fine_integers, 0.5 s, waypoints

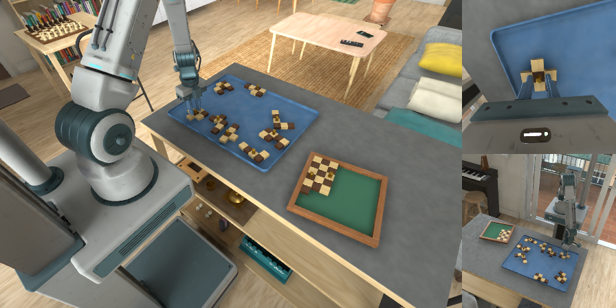R 460 178 35, 0 0 -100, 99 -12 0, 26. Base. Camera -40 -448 637, 50 44 -74, 64 -77 -3
45977,17823,3505,23524,20813,-56,2553,0,0,0

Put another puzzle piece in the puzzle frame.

45981,17857,3159,23528,20802,-55,0,3,0,2
